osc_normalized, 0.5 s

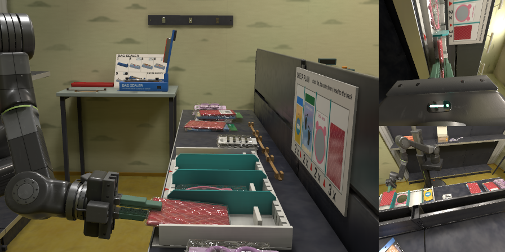R -205 -725 32, 38 -92 -11, 5 -10 99, 8. Base. Camera -819 -1061 342, 89 39 -22, 40 -92 0

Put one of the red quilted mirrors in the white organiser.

[0.000, -0.006, -0.031, 0.008, 0.001, 0.000, 0.89, 0.000, 0.000, 0.000]
